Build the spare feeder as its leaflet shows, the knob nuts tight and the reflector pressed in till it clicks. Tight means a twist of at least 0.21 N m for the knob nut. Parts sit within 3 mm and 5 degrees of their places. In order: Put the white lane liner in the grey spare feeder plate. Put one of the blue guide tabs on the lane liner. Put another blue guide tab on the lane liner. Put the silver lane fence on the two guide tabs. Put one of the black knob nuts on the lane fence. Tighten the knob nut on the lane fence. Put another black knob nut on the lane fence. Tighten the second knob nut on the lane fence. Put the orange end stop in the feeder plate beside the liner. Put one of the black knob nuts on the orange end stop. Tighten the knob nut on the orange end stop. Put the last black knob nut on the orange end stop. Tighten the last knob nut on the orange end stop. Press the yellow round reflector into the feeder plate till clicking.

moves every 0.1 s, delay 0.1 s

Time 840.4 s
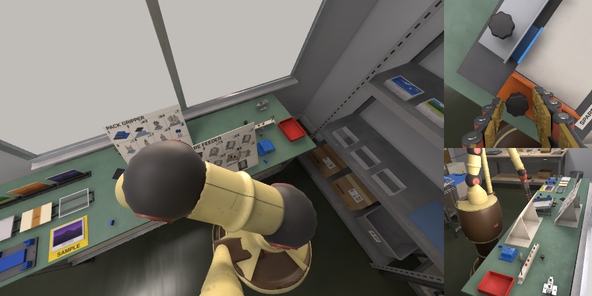C562 R427709286492598518539486591039e482550264

hold
hold
hold
R501499499500500500479
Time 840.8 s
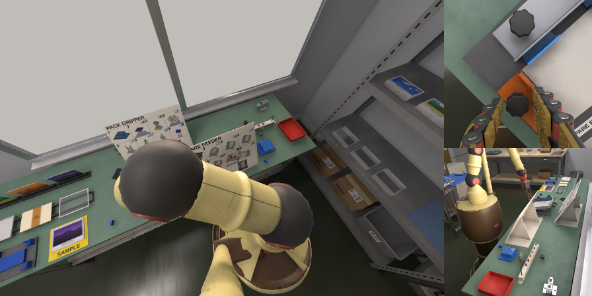C562 R427709286492598518529485594039e482550264

hold
hold
hold
hold
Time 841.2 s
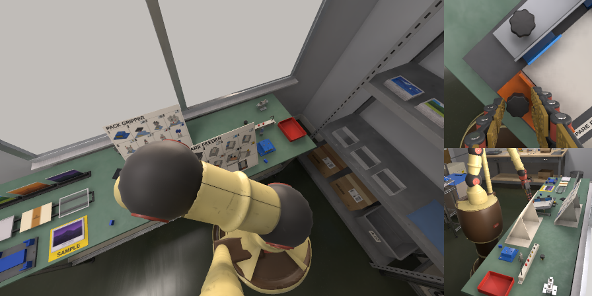C562 R427710285492598518529485595028e482550264

hold
hold
hold
R501498500500508501500
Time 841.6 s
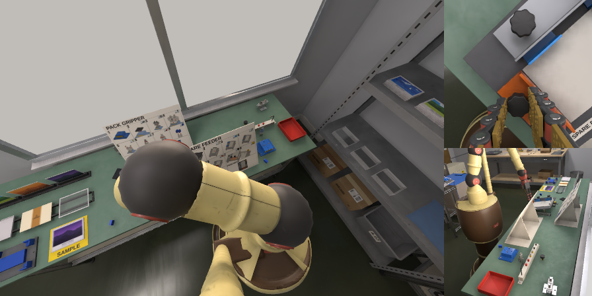C562 R427710286492598518530485594027e482550264

R501498500499520504500
R501498500497534506500
R501498500496545508500
R501498500496551510500
